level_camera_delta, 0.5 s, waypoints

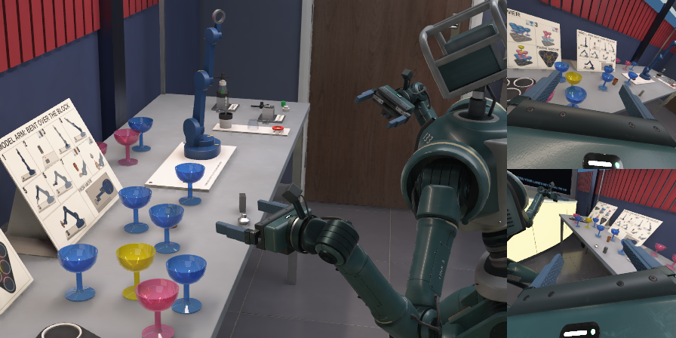R 355 568 2076, -67 7 -74, -69 -43 59, 110. L -5 568 1312, -77 7 64, 63 -5 77, 110. Base. Camera 798, 1 34 94, 100 -2 0

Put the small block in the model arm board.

R500500500500500500500 L500500500500500500500 B548420560
